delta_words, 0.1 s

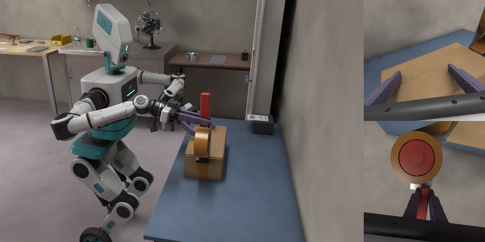R 98 482 1052, 96 17 -20, 19 5 98, 22. L 120 642 1282, 74 48 -46, -52 -1 -85, 128. Base. Camera 773, 0 42 91, 100 -1 0

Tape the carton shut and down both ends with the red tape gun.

R right 3 up 15 away 15 tipaway 1 ccw 1 tipright 1 close 22 L down 7 away 1 tipaway 1 tipleft 1 B500500500
